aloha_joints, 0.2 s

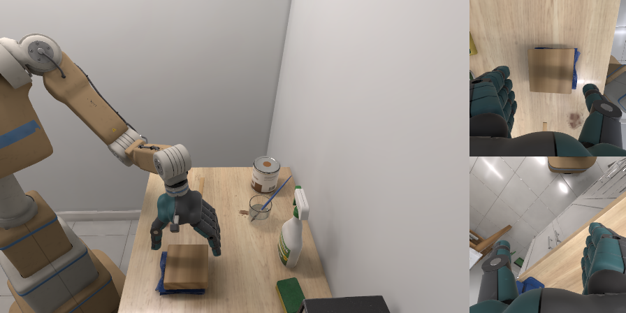R joints 55 16 62 18 -115 -81, 659 -243 1108, 0 0 -100, 0 100 0, 156, tips 0 -96 181, 43 93 184, 14 93 184, -14 93 184, -43 93 184. L joints 30 20 92 24 -109 56, 586 284 1037, 18 -5 -98, -70 -71 -9, 150, tips 0 90 180, 43 -87 184, 14 -87 184, -14 -87 184, -43 -87 184. Torso joints 689. Camera 982 -21 1757, -48 61 -63, 75 65 6
[0.524, 0.341, 1.611, 0.412, -1.905, 0.977, 0.96, 0.000, 0.090, 0.180, 0.043, -0.087, 0.184, 0.014, -0.087, 0.184, -0.014, -0.087, 0.184, -0.043, -0.087, 0.184, 0.956, 0.271, 1.084, 0.311, -2.008, -1.409, 1.00, 0.000, -0.096, 0.181, 0.043, 0.093, 0.184, 0.014, 0.093, 0.184, -0.014, 0.093, 0.184, -0.043, 0.093, 0.184, 0.689]

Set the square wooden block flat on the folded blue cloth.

[0.449, 0.410, 1.783, 0.470, -1.897, 1.019, 0.96, 0.000, 0.090, 0.180, 0.043, -0.087, 0.184, 0.014, -0.087, 0.184, -0.014, -0.087, 0.184, -0.043, -0.087, 0.184, 0.957, 0.270, 1.080, 0.310, -2.005, -1.410, 1.00, 0.000, -0.096, 0.181, 0.043, 0.093, 0.184, 0.014, 0.093, 0.184, -0.014, 0.093, 0.184, -0.043, 0.093, 0.184, 0.689]
